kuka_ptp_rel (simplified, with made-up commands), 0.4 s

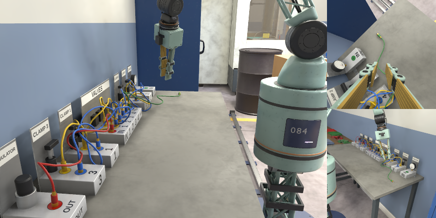R joints 96 26 132 -56 22 2, -142 -579 1007, -33 -11 -94, 66 68 -31, 29. Torso joints 155. Camera 1160 -372 1249, -94 -16 -31, -17 99 -1

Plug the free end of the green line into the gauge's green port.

PTP_REL {A1 -1.41, A2 4.22, A3 -0.61, A4 -10.08, A5 10.00, A6 0.07}
GRIP(54.1)
